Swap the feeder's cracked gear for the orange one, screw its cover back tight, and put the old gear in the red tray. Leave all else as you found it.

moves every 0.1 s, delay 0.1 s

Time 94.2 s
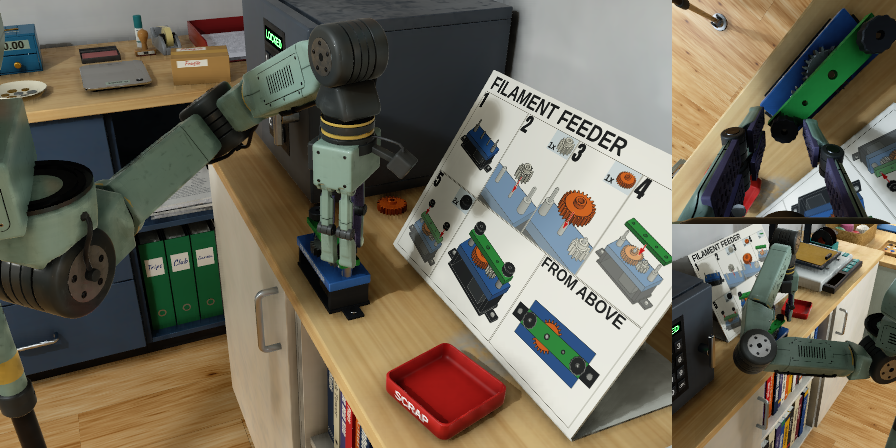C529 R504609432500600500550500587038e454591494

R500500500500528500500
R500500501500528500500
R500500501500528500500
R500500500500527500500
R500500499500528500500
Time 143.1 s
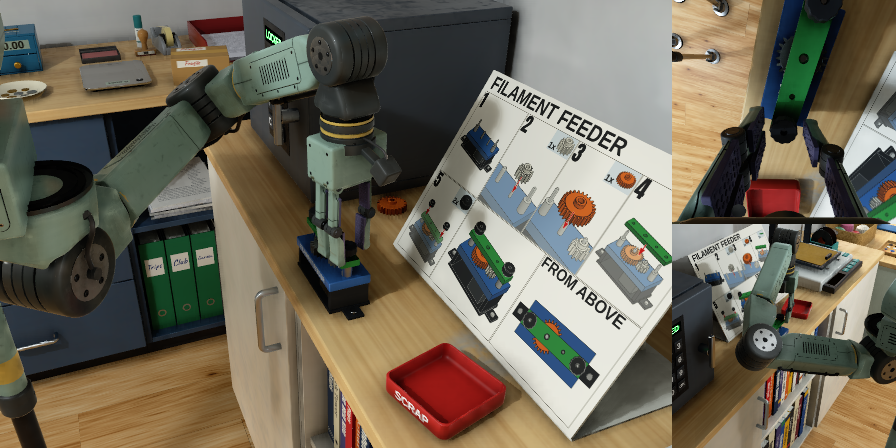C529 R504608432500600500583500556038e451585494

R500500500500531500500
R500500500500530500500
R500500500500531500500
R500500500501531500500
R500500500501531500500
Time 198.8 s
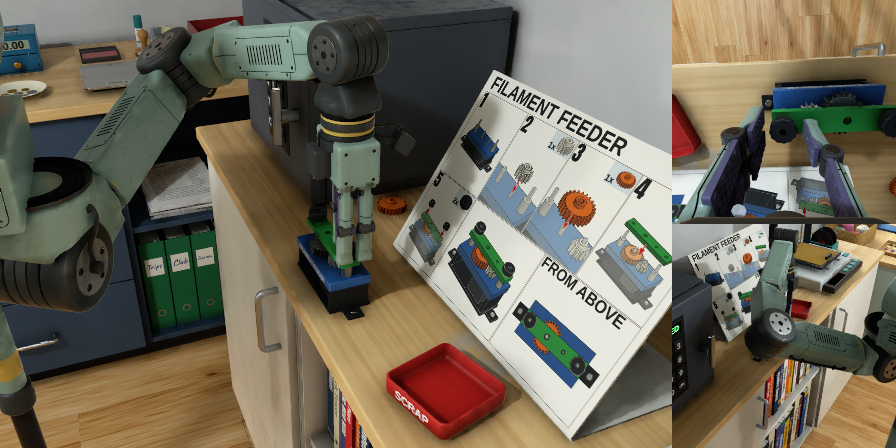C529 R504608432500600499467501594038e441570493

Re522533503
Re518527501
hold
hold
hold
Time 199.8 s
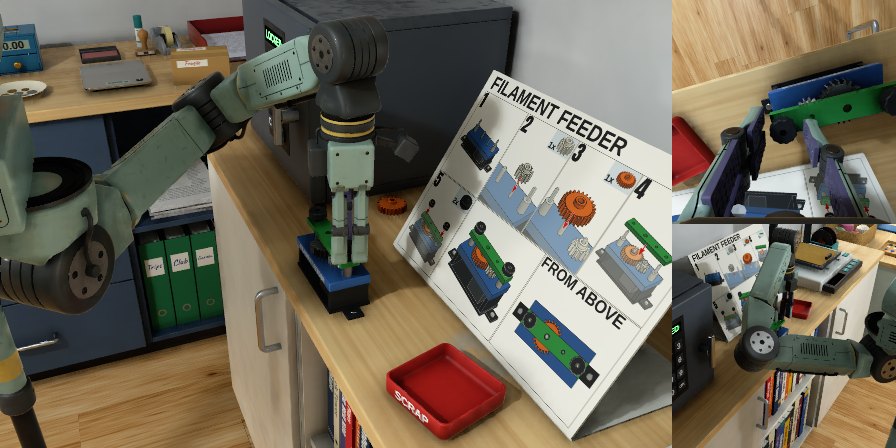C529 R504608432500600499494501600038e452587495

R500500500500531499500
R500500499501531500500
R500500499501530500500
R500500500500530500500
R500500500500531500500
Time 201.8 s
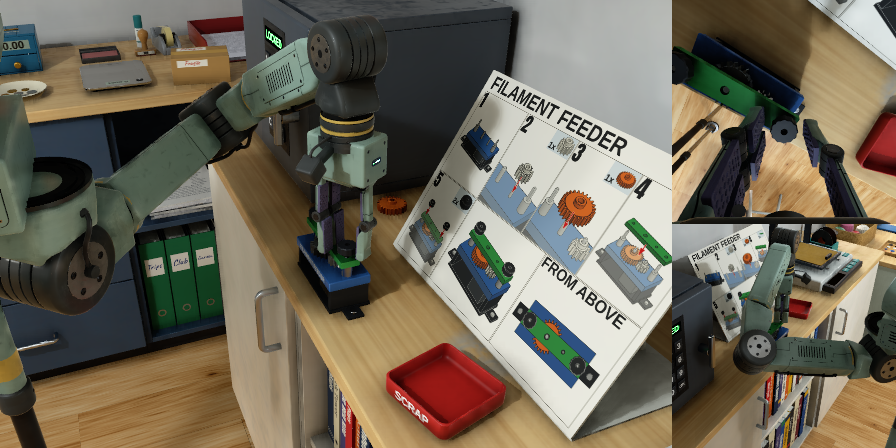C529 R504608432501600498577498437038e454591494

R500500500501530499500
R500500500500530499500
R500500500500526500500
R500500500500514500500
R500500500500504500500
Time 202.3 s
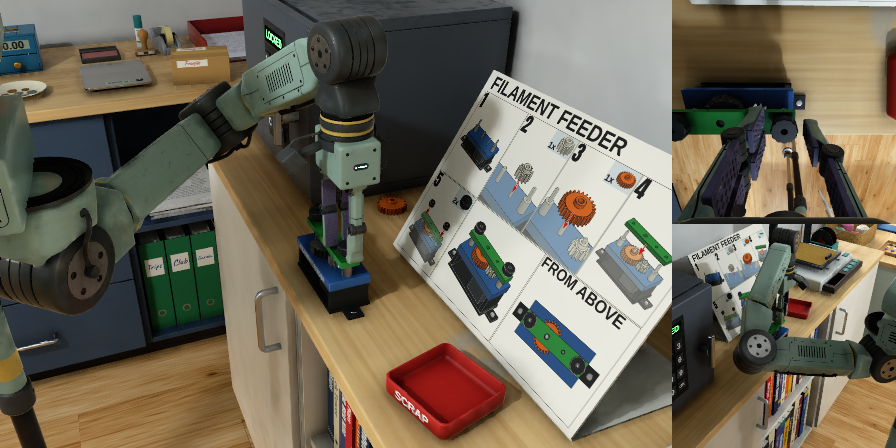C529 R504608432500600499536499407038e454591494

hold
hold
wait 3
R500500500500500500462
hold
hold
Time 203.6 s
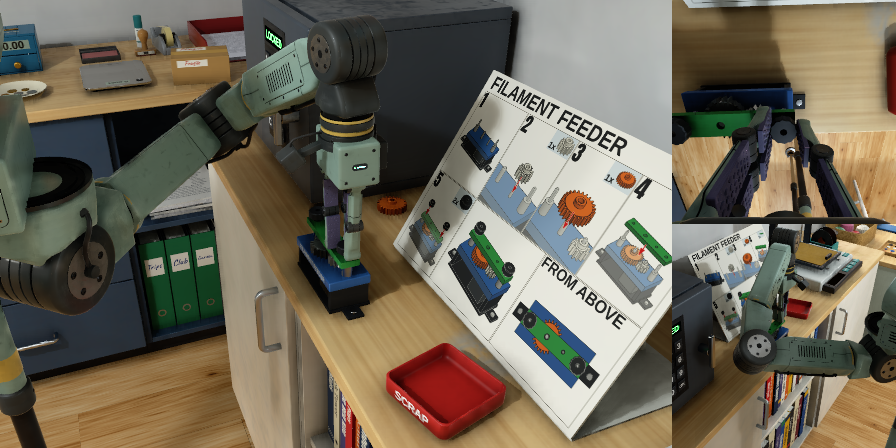C529 R504608432501600499535499406024e454591494

hold
hold
hold
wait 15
R500500500500494500500
R500500500500479500500
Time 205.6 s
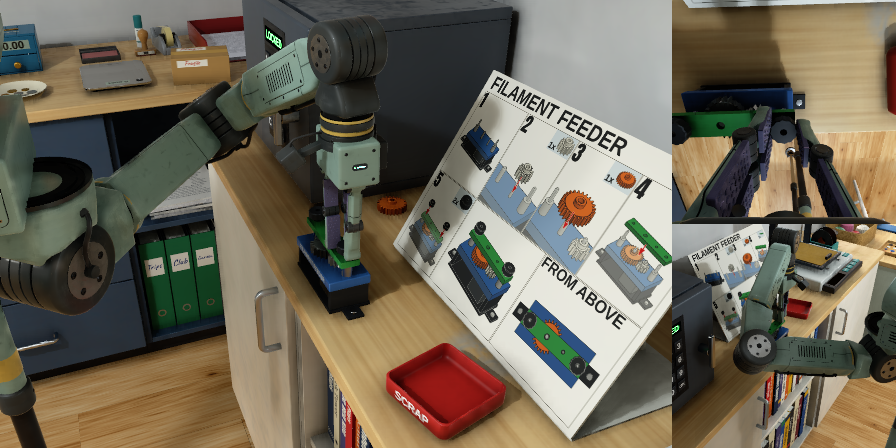C529 R504608432501600499536499407024e454591494

R500500500500467500500
R500500500500462500500
R500500500499462500500
R500500500499462500500
R500500500500462501500
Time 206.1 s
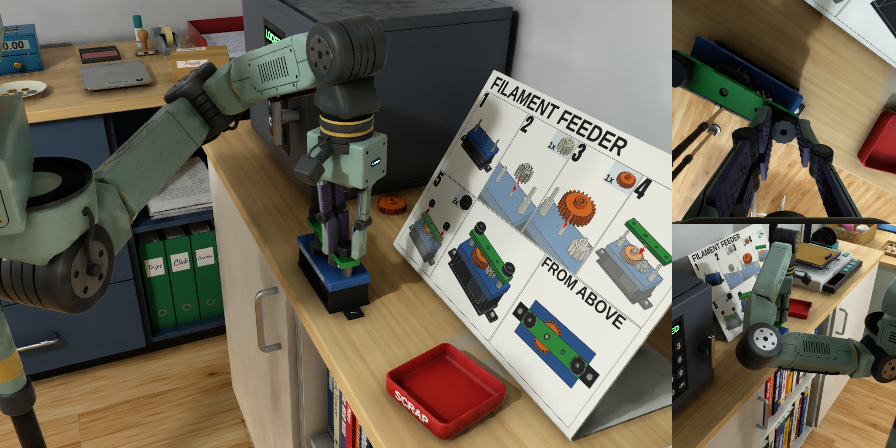C529 R504608432501600499584499445024e449583495

R500500500500462501500
R500500500499461500500
R500500500499462500500
R500500500500462500500
R500500500500461500500
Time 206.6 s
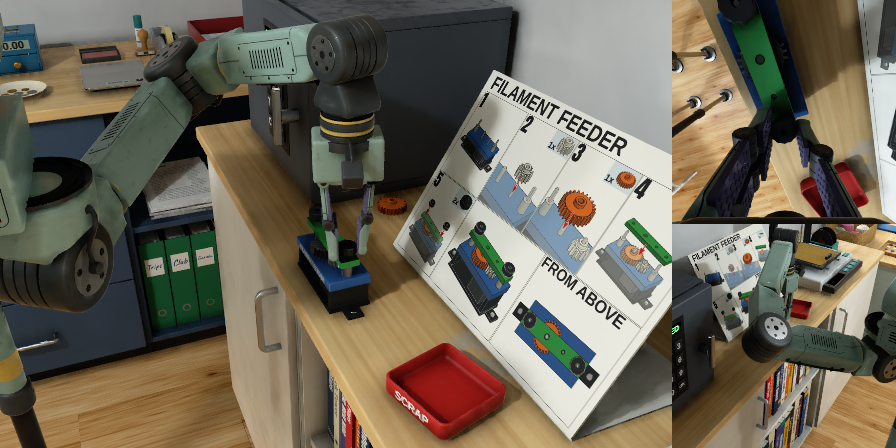C529 R504608432501600499599500514024e443574494

R500500500500462500500
R500500500500462500500
R500500500500462500500
R500500500499461500500
R500500500499463501500
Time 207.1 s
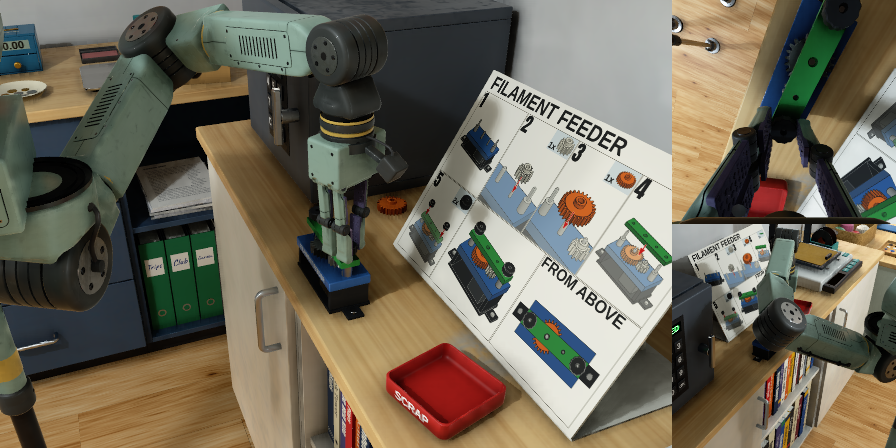C529 R504608432501600500565500576024e437562491

R500500500500463501500
R500500500500500500500
hold
hold
hold
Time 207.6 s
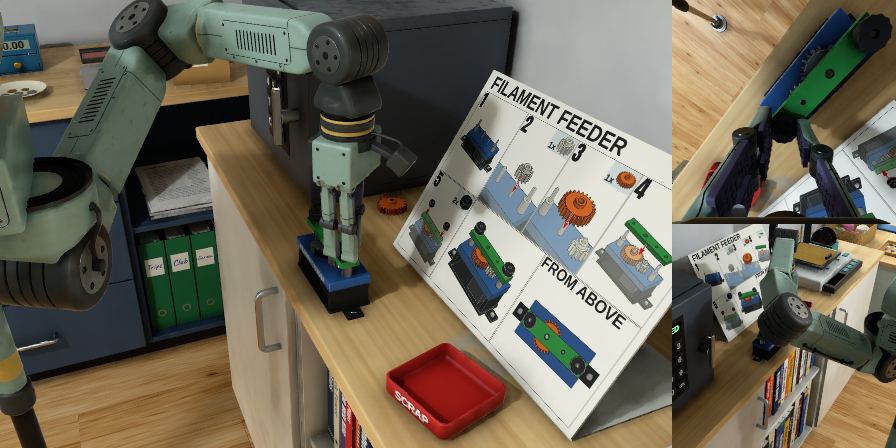C529 R504608432500600499547501588024e434558489

hold
R500500500500500500514
hold
hold
hold
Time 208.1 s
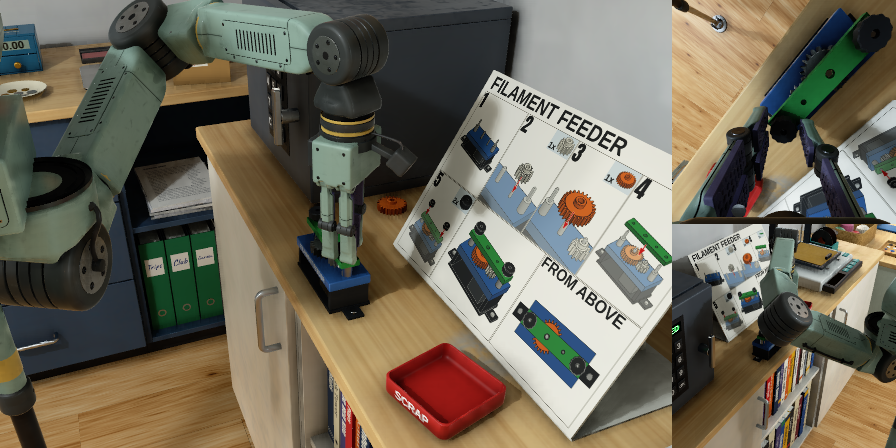C529 R504608432500600499547501588035e434558489

hold
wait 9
Re502503502
Re510517507
Re517531511
Re522538512
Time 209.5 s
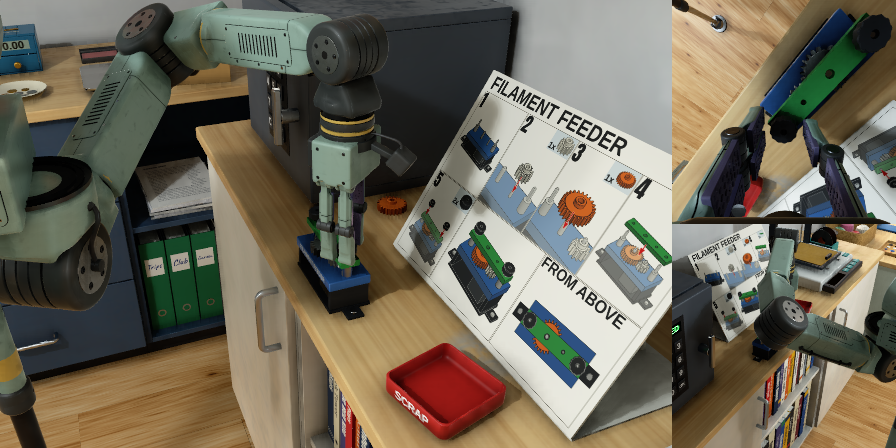C529 R504608432500600499547501588038e436561490

Re524538509
Re524537506
Re525537503
Re524535500
Re518526498
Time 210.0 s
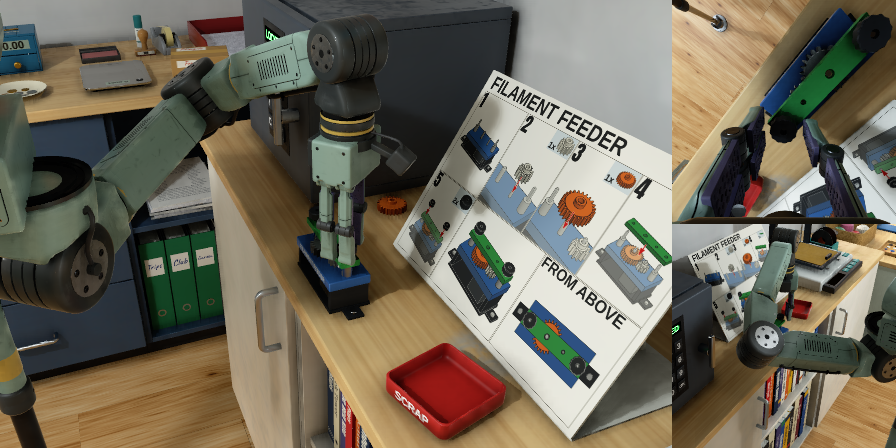C529 R504608432501600499547501588038e448582495

hold
hold
hold
R500500500500509500500
R500500500500522500500
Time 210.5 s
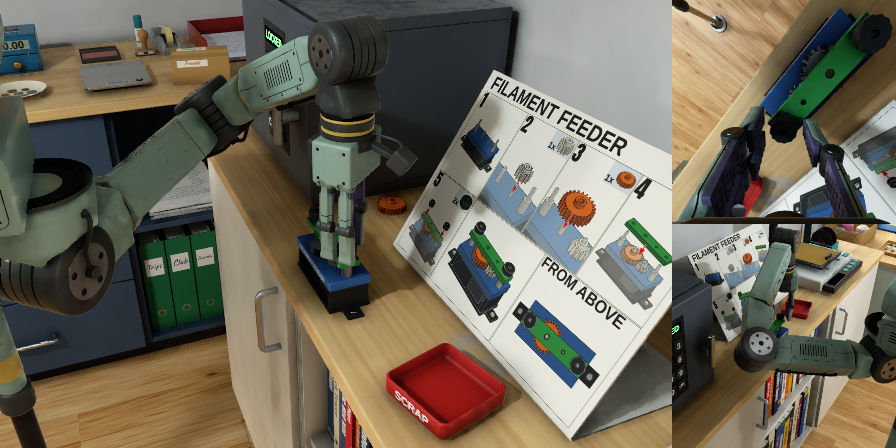C529 R504608432500600499548500588038e453588494

R500500500500529500500
R500500500500531500500
R500500500500531500500
R500500500500531499500
R500500500500531499500
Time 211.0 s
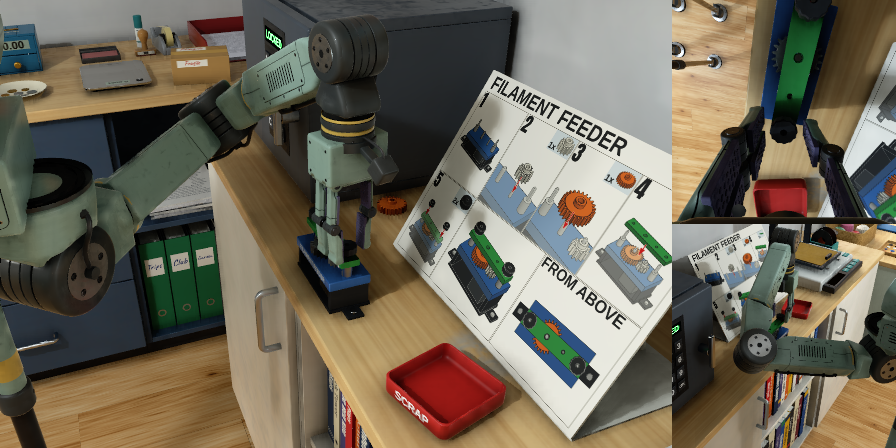C529 R504608432500600499587500550038e454590494

R500500500500531500500
R500500500500531500500
R500500499500531500500
R499500500500531499500
R500500500500530499500
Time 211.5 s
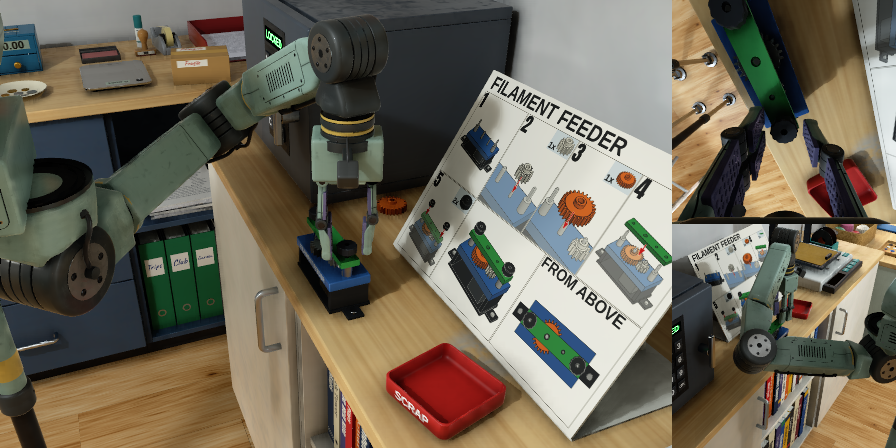C529 R504608432500600499600500493038e454590494

R500500500500530500500
R500500499501531500500
R500500500501531500500
R500500500500531500500
R500500500500530500500
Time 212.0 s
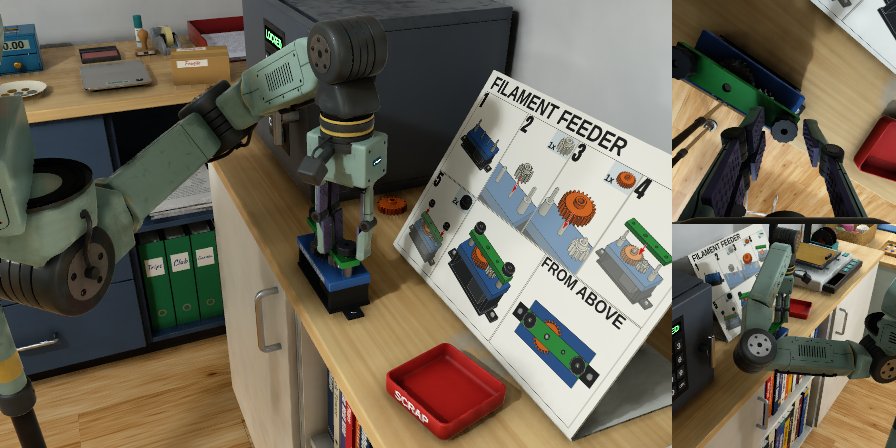C529 R504608432500600499580499440038e454590494

R501500500500531499500
R501500500500531499500
R500500500500531500500
R500500500500530500500
R500500500500530500500
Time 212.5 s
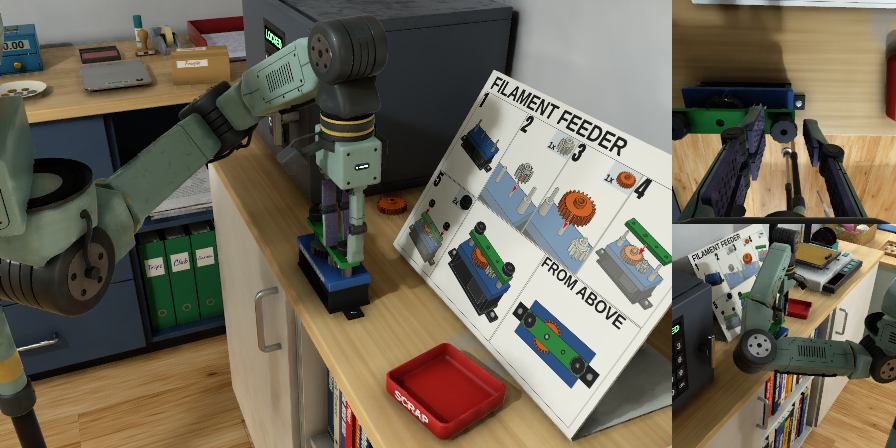C529 R504608432500600499534499406038e454591494

R500500501500531500500
R500500501500530500500
R500500500500531499500
R500500499500530499500
R500500500500530500500
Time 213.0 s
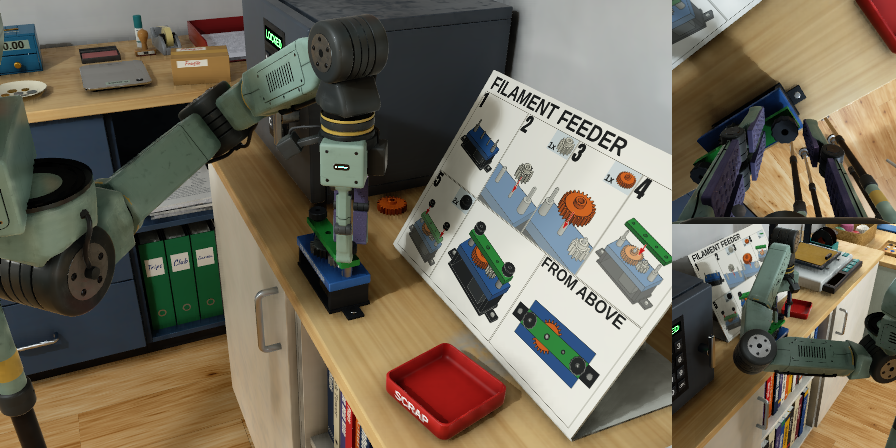C529 R504608432501600499477499403038e454591494

R500500500500522500500
R500500500500509500500
R499500500
R499500500500500500500
hold
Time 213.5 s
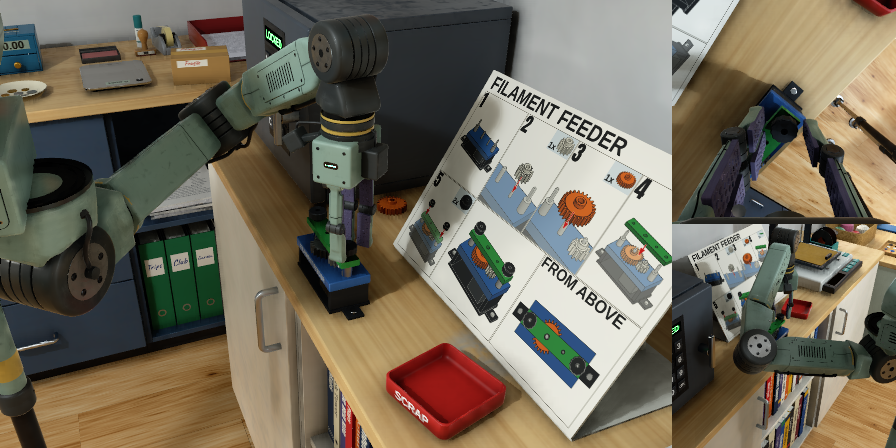C529 R504608432500600499454499411038e454591494

hold
hold
R500500500500500500462
hold
hold
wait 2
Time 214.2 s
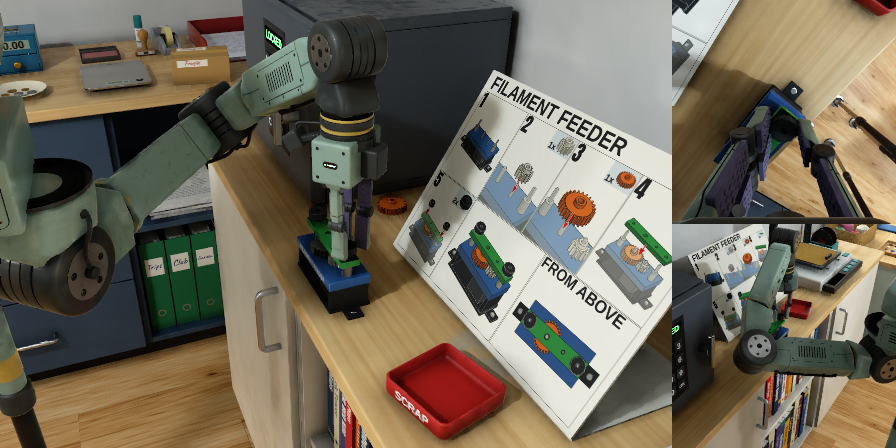C529 R504608432500600498453499412025e454591494

hold
hold
hold
hold
hold
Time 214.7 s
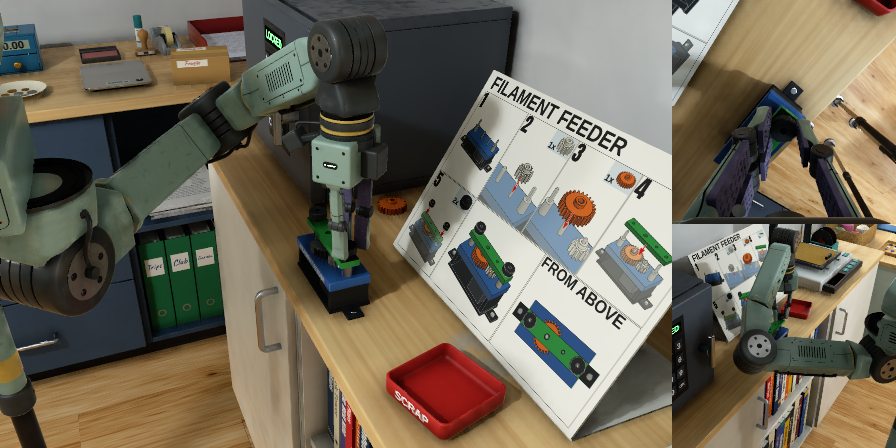C529 R504608432500600498453499412024e454591494

hold
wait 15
R500500500500495500500
R500500500500481500500
R500500500500468500500
R500500500500463500500
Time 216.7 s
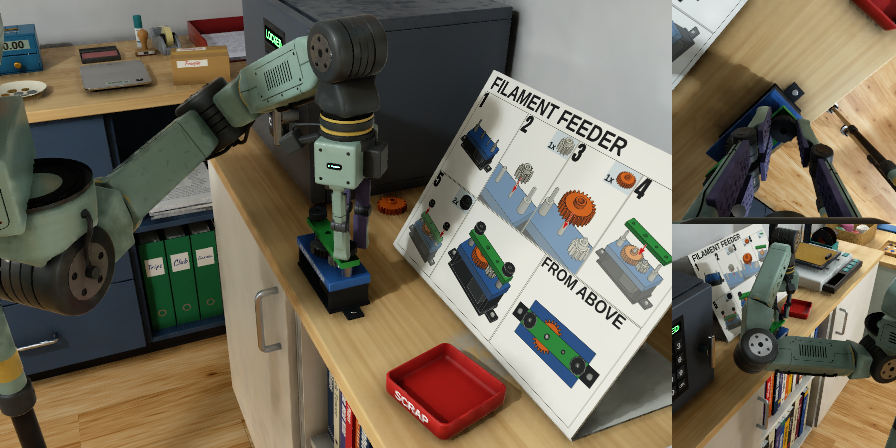C529 R504608432500600499471499404024e453589494

R500500500500463500500
R500500500500463501500
R500500500500462501500
R501500500500461500500
R500500500499462500500
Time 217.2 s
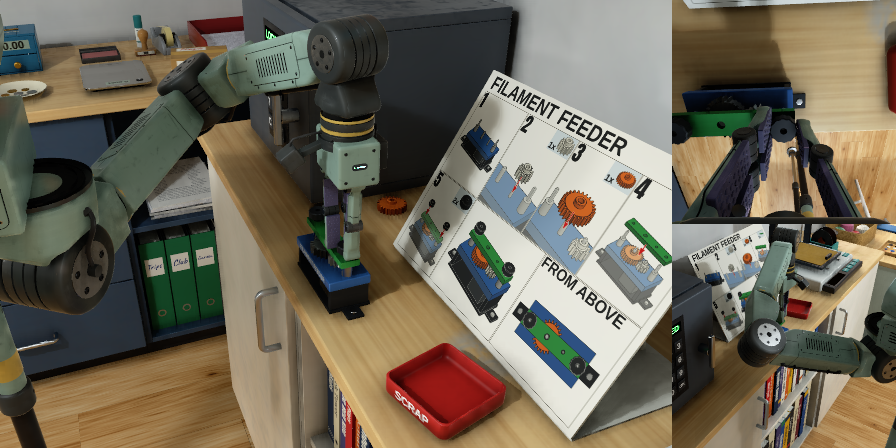C529 R504608432500600499541499409024e447580494

R500500500499462500500
R500500500500462500500
R500500500500463500500
R500500500500462500500
R500500500500462500500
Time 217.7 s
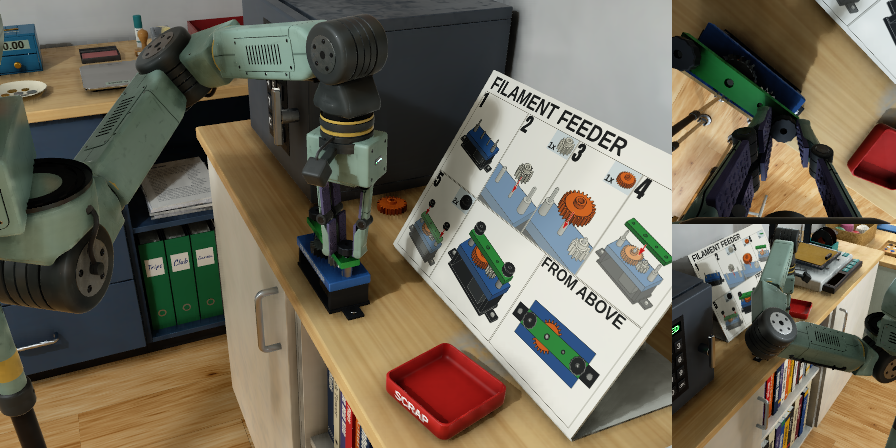C529 R504608432501600499591499458024e441570493

R500500500499462500500
R501500501499462500500
R501500500500462501500
R500500500500462501500
R500500500500500500500
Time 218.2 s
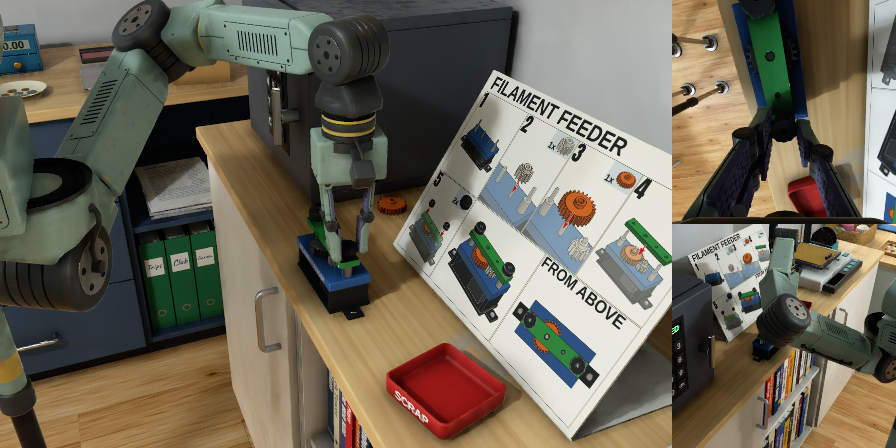C529 R504608432500600500596500527024e435559489

hold
hold
hold
hold
R500500500500500500515
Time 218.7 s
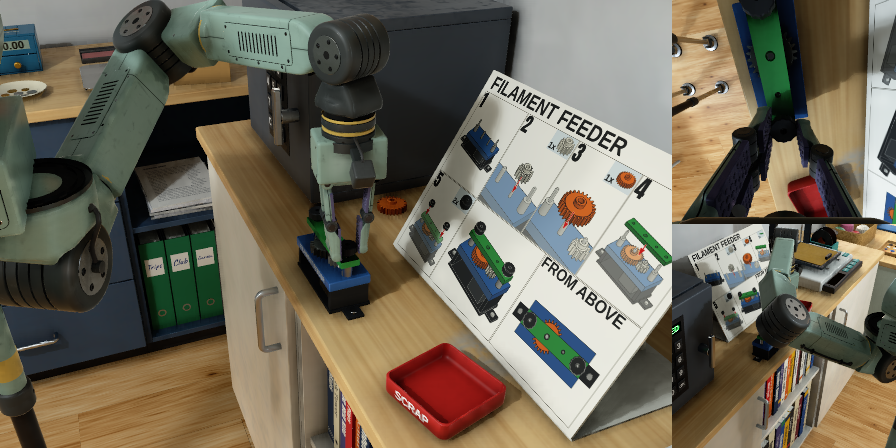C529 R504608432500600499598500521024e435560489

R500500500500500500514
hold
hold
hold
hold
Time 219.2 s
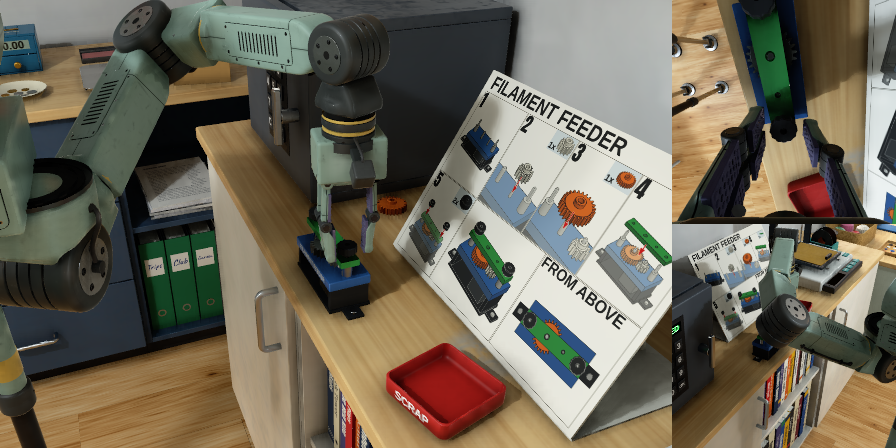C529 R504608432500600499598500521038e435560489

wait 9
Re509515506
Re517529511
Re520534510
Re521533508
Re521533505
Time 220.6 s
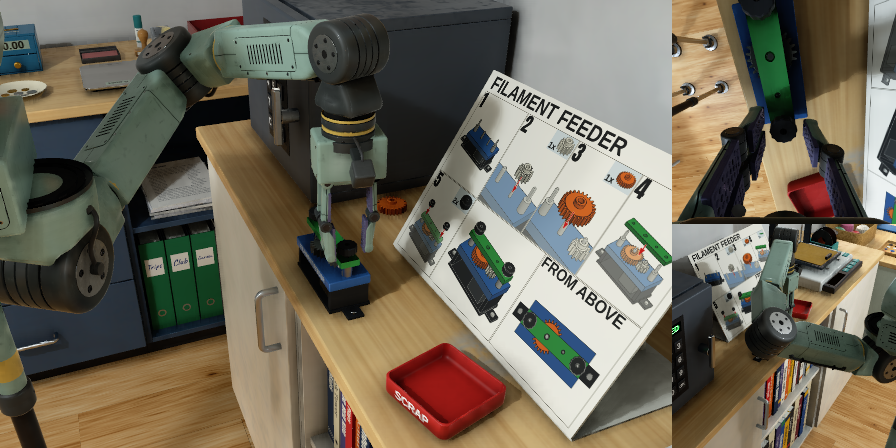C529 R504608432500600499598500521038e441570493

Re522533503
Re518527501
hold
hold
hold
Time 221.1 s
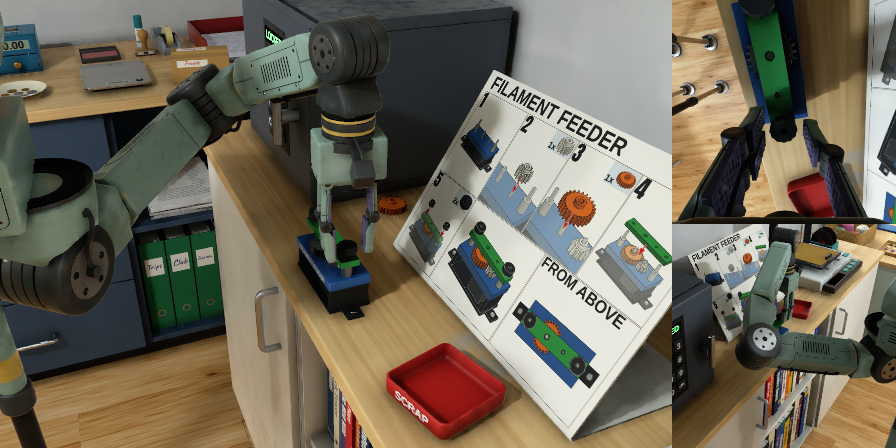C529 R504608432500600499598500521038e450584495

R500500500500505500500
R500500500500517500500
R500500500500526500500
R500500500500530500500
R500500500500531500500
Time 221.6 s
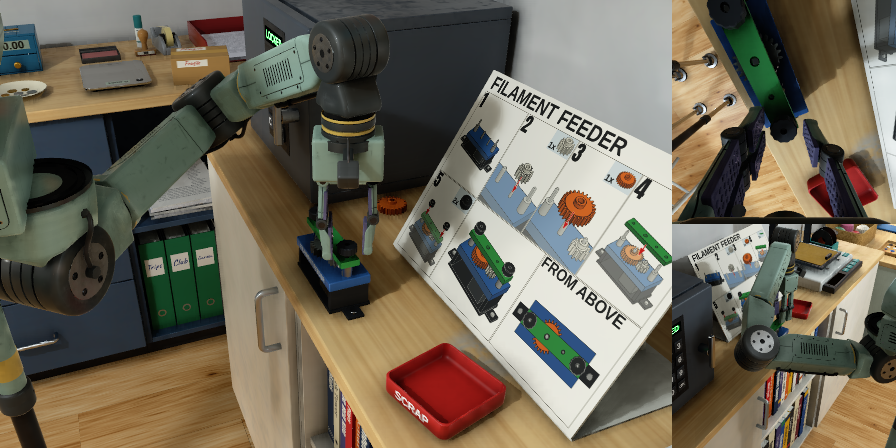C529 R504608432500600499600500493038e452587494

R500500500500531499500
R500500500500530499500
R499500500501530500500
R500500500501531500500
R500500500500531500500
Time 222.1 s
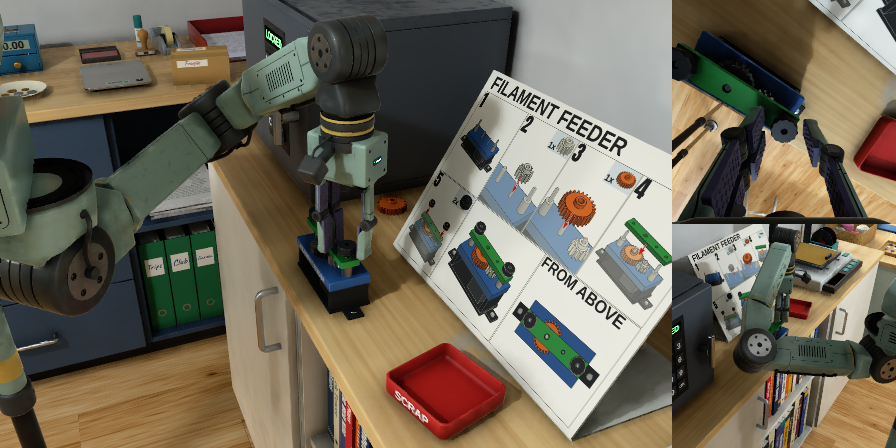C529 R504608432500600500580499439038e454590494

R500500500500531500500
R500500500500531500500
R500500500500530500500
R500500500500530499500
R500500501500531499500
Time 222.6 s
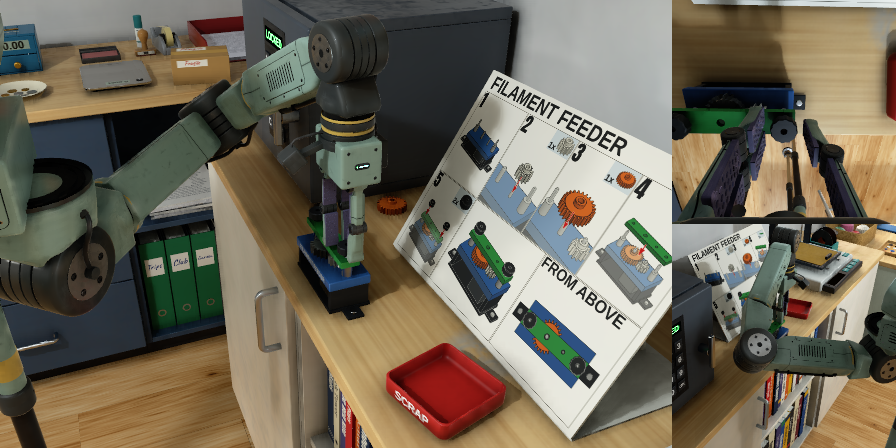C529 R504608432500600499533499406038e454590494

R500500500500531500500
R500500500500531500500
R500500500500531500500
R500500500500525500500
R500500499500514500500
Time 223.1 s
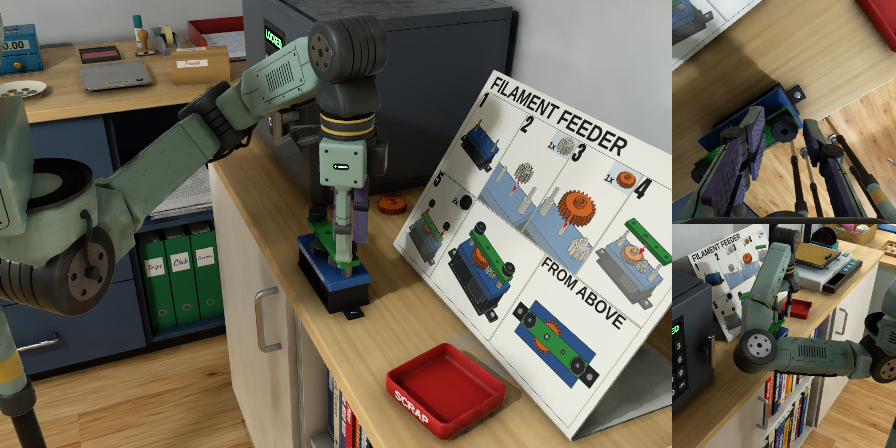C529 R504608432500600499477499403038e454590494

hold
hold
hold
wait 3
R500500501500500500462
hold
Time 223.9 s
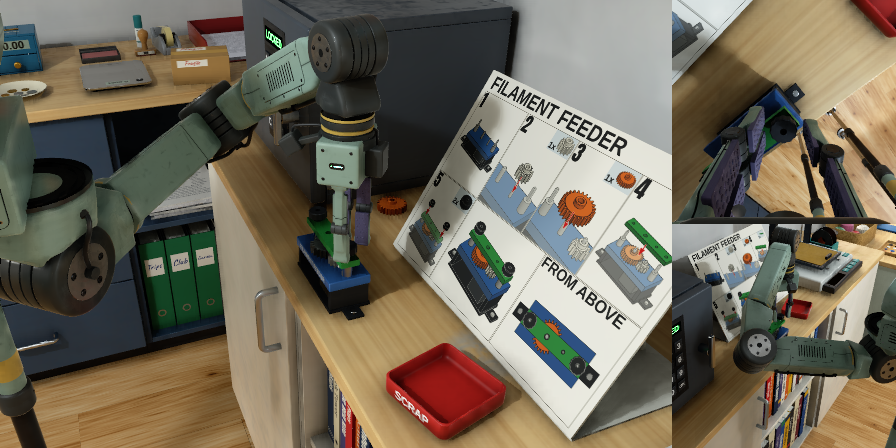C529 R504608432500600499470499405038e454590494

hold
hold
hold
hold
hold
